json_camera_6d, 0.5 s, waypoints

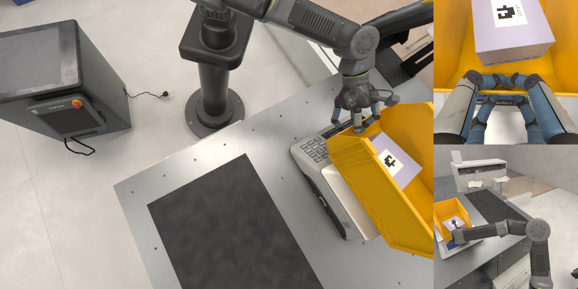R 420 -45 629, 35 80 49, -87 7 49, 16, tips 0 -9 143, 4 1 142, -1 22 143, -21 2 143. Camera 732, 0 -26 -97
{"arm": {"position": [0.420, -0.045, 0.629], "rotation": [-0.360, 0.597, -0.717, -0.867, 0.071, 0.494], "gripper": 0.016, "thumb": [0.000, -0.009, 0.143], "index": [0.004, 0.001, 0.142], "middle": [-0.001, 0.022, 0.143], "ring": [-0.021, 0.002, 0.143]}}

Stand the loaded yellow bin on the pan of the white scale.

{"arm": {"position": [0.419, -0.045, 0.629], "rotation": [-0.363, 0.587, -0.724, -0.863, 0.081, 0.499], "gripper": 0.029, "thumb": [0.000, -0.020, 0.143], "index": [0.015, 0.000, 0.143], "middle": [0.000, 0.031, 0.143], "ring": [-0.030, 0.001, 0.143]}}
